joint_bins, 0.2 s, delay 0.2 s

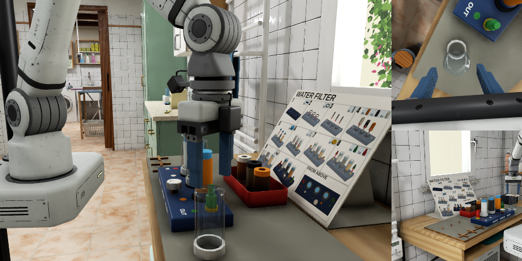R joints 36 23 106 0 51 8, 468 -291 152, 0 0 -100, 69 72 0, 66. Torso joints 455. Base. Camera 422 -761 309, 4 98 -18, 100 -4 0

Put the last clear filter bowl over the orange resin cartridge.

128 134 134 128 116 128 152 128 128 128 128
